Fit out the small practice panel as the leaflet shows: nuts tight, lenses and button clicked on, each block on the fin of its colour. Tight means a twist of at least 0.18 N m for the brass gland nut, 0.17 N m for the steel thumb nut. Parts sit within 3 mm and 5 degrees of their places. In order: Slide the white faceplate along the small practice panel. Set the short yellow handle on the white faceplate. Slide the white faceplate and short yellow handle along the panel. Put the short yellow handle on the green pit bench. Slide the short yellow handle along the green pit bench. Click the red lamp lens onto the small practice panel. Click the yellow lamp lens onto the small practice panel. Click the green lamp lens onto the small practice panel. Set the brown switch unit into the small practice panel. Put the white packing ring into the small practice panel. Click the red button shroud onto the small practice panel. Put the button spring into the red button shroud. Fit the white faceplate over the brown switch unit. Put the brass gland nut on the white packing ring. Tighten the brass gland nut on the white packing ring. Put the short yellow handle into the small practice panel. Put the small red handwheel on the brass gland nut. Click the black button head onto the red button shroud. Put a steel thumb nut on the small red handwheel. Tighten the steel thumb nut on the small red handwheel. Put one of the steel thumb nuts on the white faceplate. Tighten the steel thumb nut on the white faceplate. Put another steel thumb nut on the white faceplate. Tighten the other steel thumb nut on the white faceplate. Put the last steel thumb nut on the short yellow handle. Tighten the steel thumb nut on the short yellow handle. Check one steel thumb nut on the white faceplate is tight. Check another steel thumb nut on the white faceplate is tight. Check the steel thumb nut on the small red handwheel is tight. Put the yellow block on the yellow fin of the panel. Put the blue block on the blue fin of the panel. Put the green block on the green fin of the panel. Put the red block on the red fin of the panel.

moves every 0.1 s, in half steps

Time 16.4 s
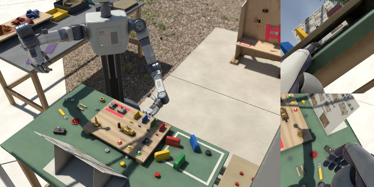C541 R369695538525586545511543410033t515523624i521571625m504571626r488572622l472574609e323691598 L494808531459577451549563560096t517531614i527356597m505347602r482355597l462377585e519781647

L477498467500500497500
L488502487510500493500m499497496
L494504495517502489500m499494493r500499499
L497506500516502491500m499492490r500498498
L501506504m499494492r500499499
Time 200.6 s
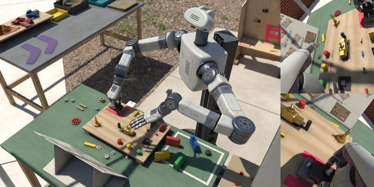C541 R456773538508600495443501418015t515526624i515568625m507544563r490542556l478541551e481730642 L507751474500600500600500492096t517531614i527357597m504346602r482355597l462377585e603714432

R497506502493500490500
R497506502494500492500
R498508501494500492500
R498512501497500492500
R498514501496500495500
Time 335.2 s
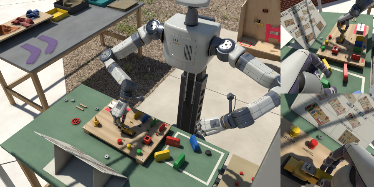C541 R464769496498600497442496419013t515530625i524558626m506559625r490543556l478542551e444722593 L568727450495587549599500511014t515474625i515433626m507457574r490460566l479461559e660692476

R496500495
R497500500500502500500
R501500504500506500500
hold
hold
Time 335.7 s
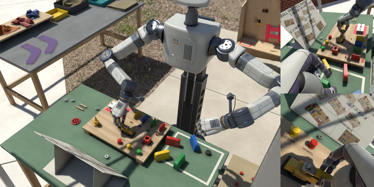C541 R465769496498600497441497420013t514530625i524558626m506559625r490543556l478542551e444722593 L568727450495587549599500511014t515474625i515433626m507457574r490460566l479461559e660692476

hold
hold
R498502501
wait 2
Rt502511497i499494498m500496498
Rt500504499i500498499m500499499
Rt500499500i500501500m500501500
Rt500497500i500503500m500503500
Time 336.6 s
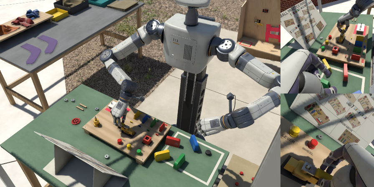C541 R465769497498600498441497420015t514530625i524559626m506560625r490543556l478542551e444722593 L568727450495587549599500511014t515474625i515433626m507457574r490460566l479461559e660692476

Rt500495500i500505500m500505500
R500500500t500484499i499518499m500516500r500498504l500498504
Rt500476499i499527499m500524500r500499504l500499503
Rt500478499i500526500m500525500r500498507l501498506
Rr500500504l501500503
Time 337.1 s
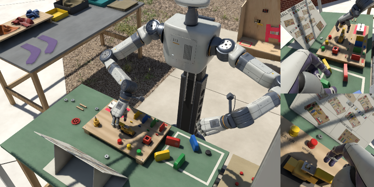C541 R464769497498600498441497420064t514507624i524586625m506585625r490541560l478540555e444722593 L568727450495587549599500511014t515474625i515433626m507457574r490460566l479461559e660692476

Rt501495500i500506500m500507500r500500503l500500503
Rr500500502l500500502
Rr500500502
R498498501r500500502
R491488504l501500501
R476476508r500499501
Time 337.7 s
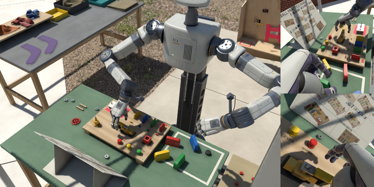C541 R464768497497600498441497420075t515502624i524592625m506592625r490541565l478540559e443722594 L568727450495587549599500511014t515474625i515433626m507457574r490460566l479461559e660692476

R445476520l501499501
R416486531r500499501e476464554
R395498540502500499500e474458565
R390504541
R390510541502500499500
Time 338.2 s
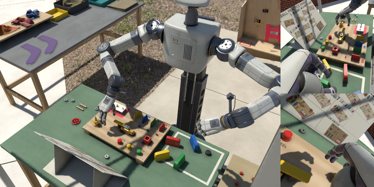C541 R444765504498600498441497419075t515502624i524592625m506592625r490540566l479539560e438714606 L568727450495587549599500511014t515474625i515433626m507457574r490460566l479461559e660692476

R395514540
R395516537
R391518538502502499500
R392522539
R393524541
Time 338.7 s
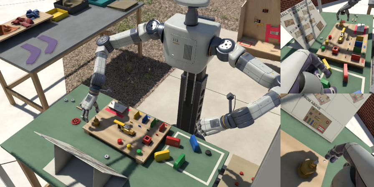C541 R417769514499600500440499420075t515502624i524592625m506592625r490540566l479539560e437709616 L568727450495587549599500511014t515474625i515433626m507457574r490460566l479461559e660692476

R395528540500500500500e496486515
R398530537
R404536533500500500500
R419538526
R446538516
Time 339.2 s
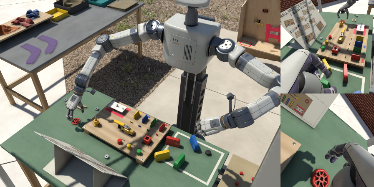C541 R393778523500600500441500420075t515502624i524592625m506592625r490540566l479539560e437708617 L568727450495587549599500511014t515474625i515433626m507457574r490460566l479461559e660692476

R473532508500500500500
R494520502
hold
hold
hold
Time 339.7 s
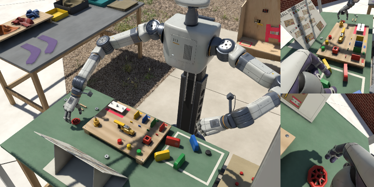C541 R390782524500600500441500420075t515502624i524592625m506592625r490540566l479539560e437710615 L568727450495587549599500511014t515474625i515433626m507457574r490460566l479461559e660692476

hold
R500512500t500503500i500498500m500499500
R500522500t500508501i500496501m500497500r500500498l500501499
R501532502t500502500i500499500m500499500r500501500l500501500
R500534503t500506500i500497500m500497500r500500499l500500499
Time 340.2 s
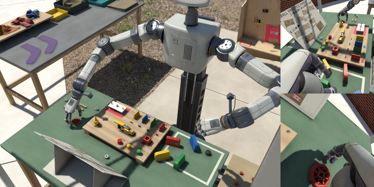C541 R390786524500600500441500420069t515506625i524589626m506590625r490540566l479539559e437711614 L568727450495587549599500511014t515474625i515433626m507457574r490460566l479461559e660692476

R500528500t499500500i500501500m500499500r500500501l500500501
R500520500501502502500t500505500i500498500m500496500r500500499l500500499
Rt500498500i500499500m500499500r500500501l500500501
hold
Rt500497500
Rt500497500
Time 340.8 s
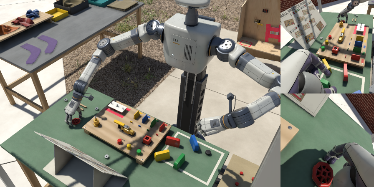C541 R390789524499600500440499420065t515507625i524588626m506588625r490540566l478539560e438713613 L568727450495587549599500511014t515474625i515433626m507457574r490460566l479461559e660692476

Rt500497500
Rt500503500i500496500m500495500
hold
Ri500496500
Rt500504500i500495500m500495500
Rm500495500
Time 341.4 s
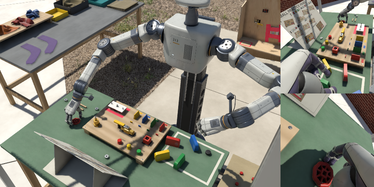C541 R390789524499600500440500420060t515508625i524583626m506584625r490540566l478539560e438713613 L568727450495587549599500511014t515474625i515433626m507457574r490460566l479461559e660692476

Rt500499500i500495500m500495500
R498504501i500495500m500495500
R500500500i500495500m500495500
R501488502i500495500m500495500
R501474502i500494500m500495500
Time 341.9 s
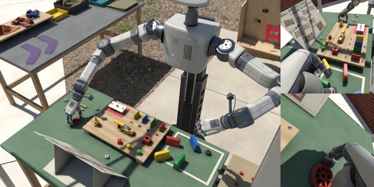C541 R390789524499600501440500420055t515507625i524576626m506576625r490540566l478539560e438713613 L568727450495587549599500511014t515474625i515433626m507457574r490460566l479461559e660692476

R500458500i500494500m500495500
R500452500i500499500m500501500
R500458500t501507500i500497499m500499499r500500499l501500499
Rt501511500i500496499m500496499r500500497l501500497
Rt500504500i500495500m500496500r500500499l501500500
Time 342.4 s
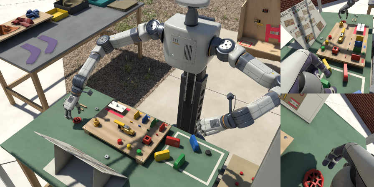C541 R390779524499600500440500420045t515512625i524570625m506572624r490540565l479539559e437709616 L568727450495587549599500511014t515474625i515433626m507457574r490460566l479461559e660692476

Rt500506500m500497501r500500501l500500501
Rt500506500i500496501m500497501
Rt500506500i500495500m500496500
R500496500t500496500i500514500m500513500
R501482502t500483500i500527500m500524500
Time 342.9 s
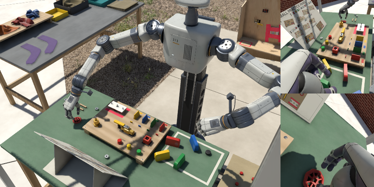C541 R390779524499600500440500420036t515518625i524567626m506570625r490540566l479539560e437709616 L568727450495587549599500511014t515474625i515433626m507457574r490460566l479461559e660692476

R501472502m500522500
R501478502
Ri500503499e497490500
hold
hold
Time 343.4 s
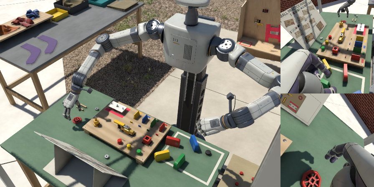C541 R390775525499600500440500420075t515502625i524592625m506592625r490540566l479539560e436706617 L568727450495587549599500511014t515474625i515433626m507457574r490460566l479461559e660692476

R500500500499488498500
R501498502499472498500
R501498504500452500500
R504500505500438500500
R502510503499432498500
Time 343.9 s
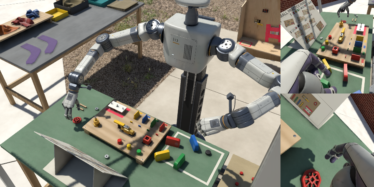C541 R390775525500600500465500406075t515502625i524592625m506592625r490540566l479539560e436706617 L568727450495587549599500511014t515474625i515433626m507457574r490460566l479461559e660692476

R504524502499434498500
R504536502499452498500
R503536500500476500500
R501524502500492500500
R501510502
